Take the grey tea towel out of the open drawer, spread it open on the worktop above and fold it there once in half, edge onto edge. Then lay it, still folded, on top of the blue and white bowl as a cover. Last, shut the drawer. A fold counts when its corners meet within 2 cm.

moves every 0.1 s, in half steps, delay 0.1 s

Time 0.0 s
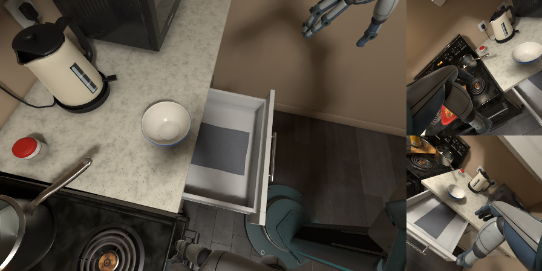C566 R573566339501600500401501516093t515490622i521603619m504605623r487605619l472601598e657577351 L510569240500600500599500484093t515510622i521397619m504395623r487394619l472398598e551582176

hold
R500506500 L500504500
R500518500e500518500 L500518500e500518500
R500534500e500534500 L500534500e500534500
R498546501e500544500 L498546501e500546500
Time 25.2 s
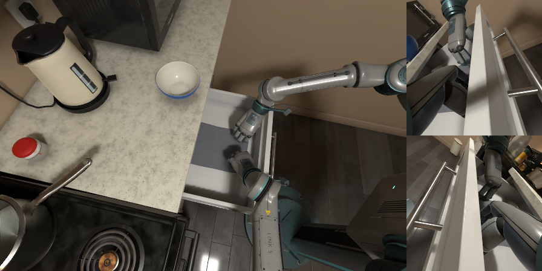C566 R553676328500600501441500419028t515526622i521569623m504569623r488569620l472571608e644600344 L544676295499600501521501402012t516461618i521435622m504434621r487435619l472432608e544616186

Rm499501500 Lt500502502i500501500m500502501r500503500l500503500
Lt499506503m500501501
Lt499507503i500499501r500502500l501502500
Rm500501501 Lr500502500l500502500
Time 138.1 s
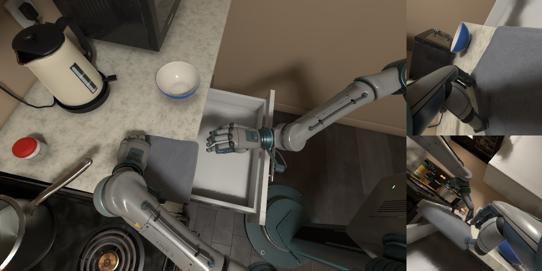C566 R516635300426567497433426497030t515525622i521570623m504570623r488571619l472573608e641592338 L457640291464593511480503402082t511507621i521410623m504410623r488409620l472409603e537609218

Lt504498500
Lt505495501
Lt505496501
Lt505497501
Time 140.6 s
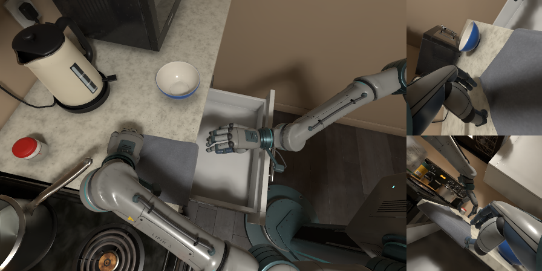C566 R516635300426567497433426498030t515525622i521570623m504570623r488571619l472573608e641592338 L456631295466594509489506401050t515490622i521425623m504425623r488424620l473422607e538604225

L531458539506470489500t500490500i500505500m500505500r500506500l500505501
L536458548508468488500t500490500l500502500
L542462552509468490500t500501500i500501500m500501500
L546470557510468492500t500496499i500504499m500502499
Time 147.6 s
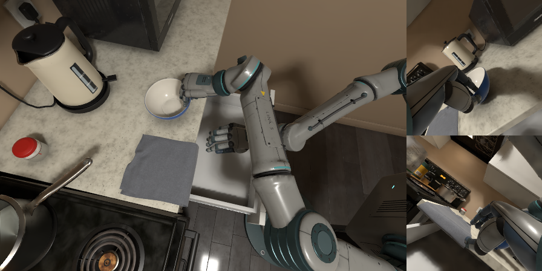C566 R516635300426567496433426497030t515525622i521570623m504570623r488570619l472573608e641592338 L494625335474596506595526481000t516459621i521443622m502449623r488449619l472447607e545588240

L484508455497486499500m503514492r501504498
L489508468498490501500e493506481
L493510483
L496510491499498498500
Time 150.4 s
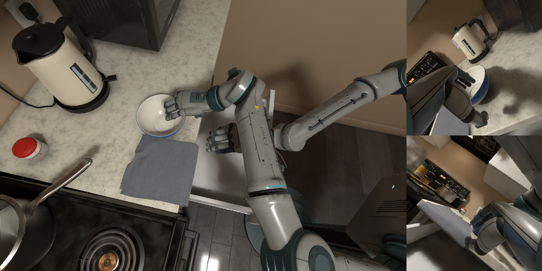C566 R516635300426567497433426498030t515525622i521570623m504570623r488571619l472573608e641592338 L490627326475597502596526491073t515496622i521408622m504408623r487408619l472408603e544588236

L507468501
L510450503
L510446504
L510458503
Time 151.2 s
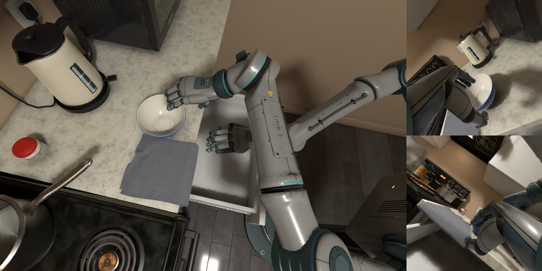C566 R516635300426567497433426497030t515525622i521570623m504570623r488570619l472573608e641592338 L493614327475597503596525491073t515496622i521408622m504408623r487408619l472408603e546583237

Rt500487500i500513500m500513500r500512500l501509499 L499500487501504502500e492508480
R497502499500502500500 L502498473501508504500e486508458
R495504498r500510500l500508498 L503496454503514507500e483508429
R492506497501504502500l499505499 L503492436504522509500e482514406
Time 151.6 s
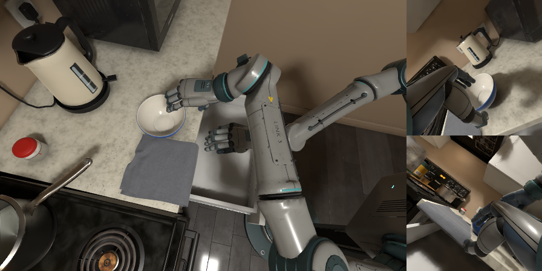C566 R516635299426567497433426498052t515514622i521581623m504582623r488581619l473580607e640592338 L493614323473596504595528487073t515496622i521408622m504408623r487408619l472408603e544585228

R490508497501506502500 L505492421502526510500e485526386
R488508496501506502500 L508492411503530512500e492540372
R488508498501506502500l500501500 L507498409505532513500
R490508497500506500500 L506506412505532513500
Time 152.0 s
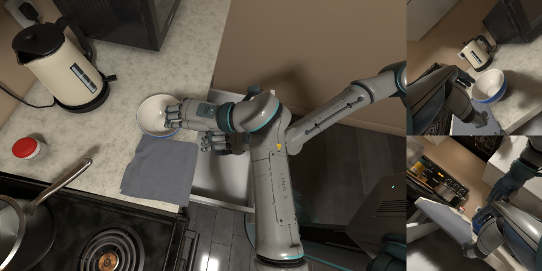C566 R514637299425566500434425500056t515512622i521583623m504583623r488583619l472584606e638593336 L494613306466593513587537468073t515496622i521408622m504408623r487408619l472408603e542593201

R488506498500506500500 L507518420507530512500
R488508498501506502500 L506528424509530512500
R490510497501506502500 L506538429510530513500
R488508498501506502500 L508544432510530513500
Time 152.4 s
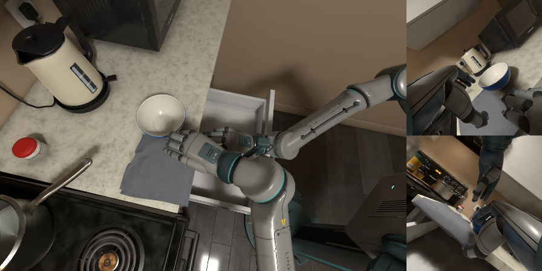C566 R511639299424565504435424503056t515512622i521583623m504583623r488583619l472584606e635594333 L496617288461588527573548452073t515496622i521408622m504408623r487408619l472408603e549611177

R488508498501506502500 L506548435511528513500
R488508498500506500500 L507550437511526513500
R490506497500506500500 L506552444509522512500
R493506499 L503554454507516508500e561536463
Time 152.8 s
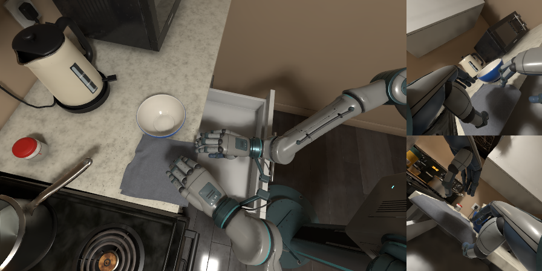C566 R509640298424565507435424506056t515512622i521583623m504583623r488583619l472584606e632595330 L498627275459581542557559442073t515496622i521408622m504408623r487408619l472408603e565627162

R494504500501502502500 L503556469505510502500
R496502501499502503500 L501550480503506501500
R498502501498502501500 L499538487500502500500
L499524492
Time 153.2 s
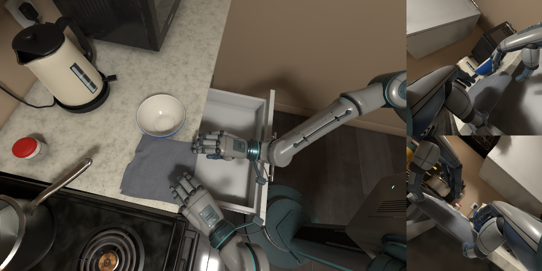C566 R508641299424564508436423507056t515512622i521583623m504583623r488583619l472584606e631596329 L498638269460578547551562440073t515496622i521408622m504408623r487408619l472408603e573631158

L501512497
hold
hold
hold
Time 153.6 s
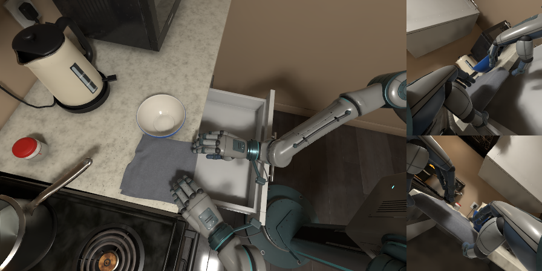C566 R508641299424564509436423508056t515512622i521583623m504583623r488583619l472584606e631596329 L499640268460579547551562440073t515496622i521408622m504408623r487408619l472408603e573631158

R494508502 L494506500
R487514505 L486514503
R478522509 L478522504
R470524510 L470524506
R465516510 L466516507
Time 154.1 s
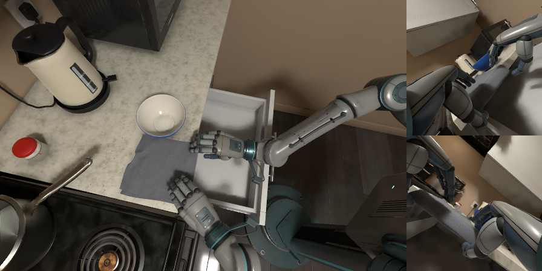C566 R504645300424564508436423508056t515512622i521583623m504583623r488583619l472584606e628600327 L495644269460579547551561440073t515496622i521408622m504408623r487408619l472408603e570630159

R465506510 L464504508
R474500506 L473500507
R484496502 L482496503
R492484501 L492486501
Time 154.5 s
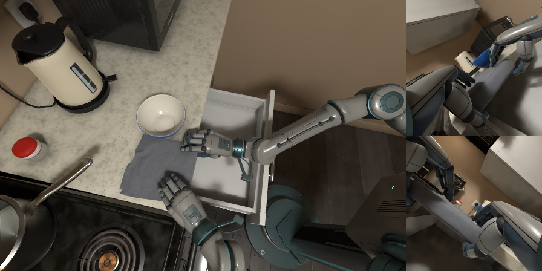C566 R497646302424564508436424508056t515512622i521583623m504583623r488583619l472584606e625604324 L488645271460579547551561440073t515496622i521408622m504408623r487408619l472408603e566628161

R497474499 L500476500
R506468498 L506468498
R510468498 L510468498
R510472498e507482508 L510476498t499499500
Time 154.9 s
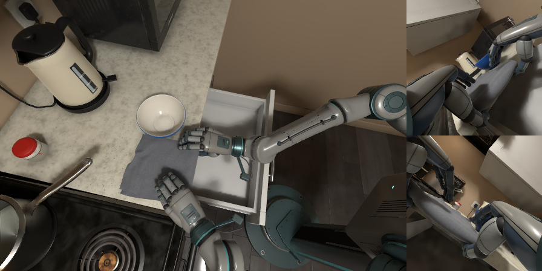C566 R497640301424564509436423508056t515512622i521583623m504583623r488583619l472584606e626599324 L488640270460579547551562440074t516497622i521408622m504408623r487408619l472408603e566627161

R508482499e507488508 L508484499
R504490500e504494505 L504492500
hold
hold
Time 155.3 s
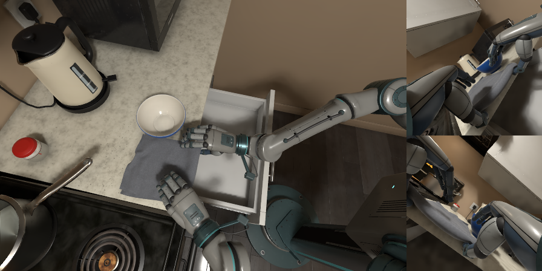C566 R499637301424564509436423508056t515512622i521583623m504583623r488583619l472584606e628598325 L490637270460579547551562440073t515496622i521408622m504408623r487408619l472408603e567627161

hold
R501502502t500505500i500494500m500495500r500495500l500495501 L501500497t500495500i500505501m500505500r500505500l500504501
R503502501 L503502497
R504502499i500495500m500495500r500495500 Li500505500m500505500r500505500l500502501
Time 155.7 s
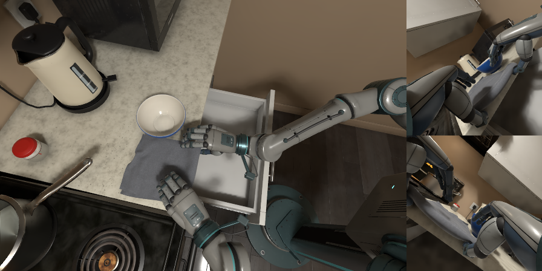C566 R499637301424564508436423508049t515515622i521578623m504579623r488580619l472581607e628598326 L490637270460579547551562440066t515493622i521412623m504412623r487412619l472411604e567627161

R504502499i500495500m500495500r500495500 L502502499t500498500i500504500m500505500r500505500l500498500
Rt500501500i500495500m500496500r500495500l501490501 L503502497t500498500i500504500m500505500r500505500l500499500
R503502501t500502500i500495500m500496500r500495500l501487501 L503502497t500498500i500505500m500505500r500505500l500503501
Rt500503500i500496500m500496500r500495500 L503502497t500497500i500505500m500505500r500505500
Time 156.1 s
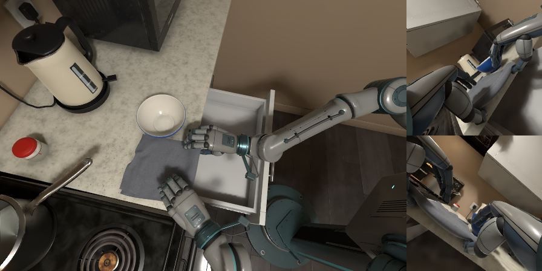C566 R500638301424564509436423508041t515517622i521572623m504574623r488574619l473571608e628598326 L491637269460579547551562440057t515490622i521418623m504418623r487417619l472411604e568628160

R502502499t500504500i500496500m500496500r500495500l500494500 Lt500497500i500504500m500505500r500505500l500504501
R504502499t500505500i500496500m500496500r500495500l500495500 L502502499t500497500i500505500m500505500r500505500l500504501
R504504500t500505500i500496500m500496500r500495500l500495500 L504502499t500496500i500505500m500505500r500505500l500502501
Rt500505500i500495500m500496500r500495500l500495500 L503502497t500496500i500505500m500505500r500505500
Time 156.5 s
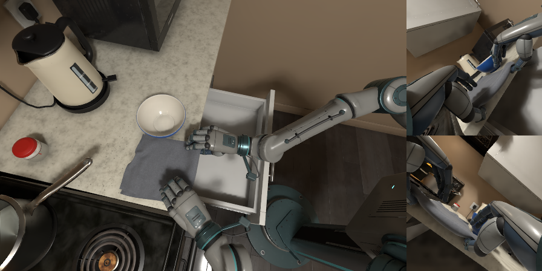C566 R500638301424564509436423508031t515523622i521567623m504569623r488567619l473563608e628598326 L491638269460579547551562440047t515486622i521424623m504424623r487424619l472416606e568628160

R502502499t500505500i500495500m500496500r500495500l500495500 L503502497t500496500i500505500m500505500r500505500l500502500
R504502499t499505500i500495499m500496500r500495500l500495500 Lt499497500i500505500m500505500r500505500l500504501
Rt499505500i500495499m500496500r500495500l500495499 L501502497t499496500i500505500m500505500r500505500l500502501
R502502499t500505500m500496500r500495500l500495499 L503502497t500496500i500505500m500505500r500505500
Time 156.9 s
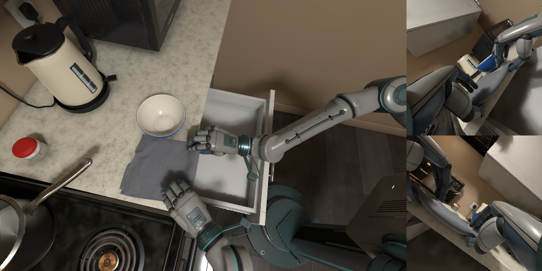C566 R501639301424564509436423508019t515528622i521561622m504564623r488561619l472557607e629597327 L492638268460579547551562440036t515482622i521430623m504431623r487430619l472419607e569628160

R502502499t500505500i500499500m500496500r500495500 L504502499t500495500i500505500m500505500r500505500l501504501
R504502499t500506500m500496500r500495500l500500501 L504502499t500495500i500506500m500505500r500505500
R504502500t500506500m500496500r500495500 L501502497t500495500i500506499m500505500r500505500l500505501
R503502501t500506500i500499500m500496500r500495500l500499500 L501502497t500495500i500505499m500505500r500505500l500505501
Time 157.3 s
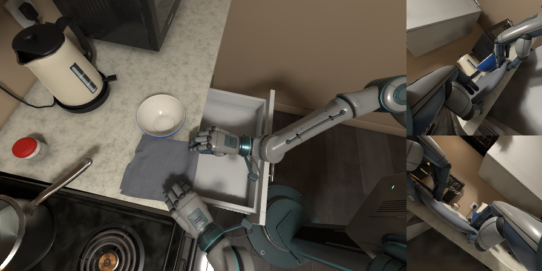C566 R502639301424564509436423508009t515535622i521560622m504559623r488554620l472555607e629597327 L492638268460579547551562440024t515476622i521437623m504437623r487437619l473423607e570629159

R502502499t500506500i500503501m500496501r500495500l500495499 L503502497t500495500i500504500m500505500r500505500l500505500
R502504499t500506500m500495501r500495500 Lt500495500i500501500m500505500r500505500l500505500
Rt500505500m500495500 L501502497t500495500i500501500m500505500r500505500l500505500
R504502500t500505499m500493499 L504504499t500494500i500503499m500505500r500505500l500507500
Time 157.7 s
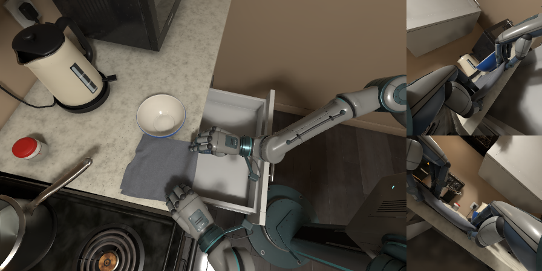C566 R502640301424564509436423508002t515541623i521563623m504554624r488548620l472550606e629597327 L493639267460579547551562440013t515470622i521440622m504444623r487443620l472430608e571629159

Rt500506499m500493499 L504504499t500494500i500504499m500506500r500505500
R502500499t500506499 Lt500494500m500506500r500505500l500505500
Ri500499500m501496498r500501500l500501500 L503500497t500495500i500498501m500506500r500505500l500504500
R500502500t500509496i500495499m501494497 L503502497t500495500r500505500l500504500
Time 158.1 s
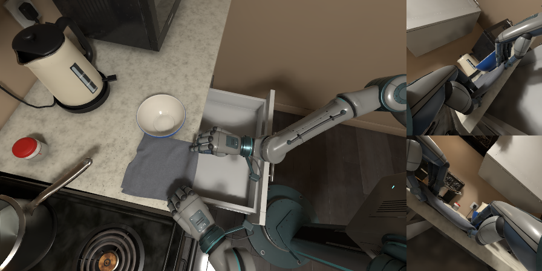C566 R503640301424564509436423508000t516543623i521563623m503552625r488548620l472550606e629597327 L494639267460579547551562440001t515463622i521443622m504451623r487449620l472437608e571630158

Rt501516493i500491498m501491496 Lt500494500i500502500l500504500
Rt501519490i500490497m501490495 L502502499t500494499l500504500
L503502497t500493499i500504499l500504500
Rt501519491 Lt500492499i500504499l500505499
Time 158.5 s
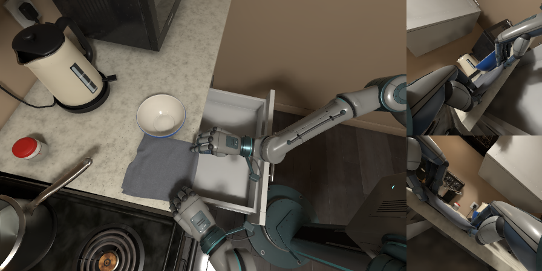C566 R503640301424564508436423508000t517545622i521559622m503551624r488549620l472551606e629597327 L494640266460579547551562440000t515461623i521443622m504451624r487453620l472441608e572630158

Ri499491498 Lt500497499i500504499l500505499
hold
Rm502491496 L500502500i500505499l500500501
Rr500499500
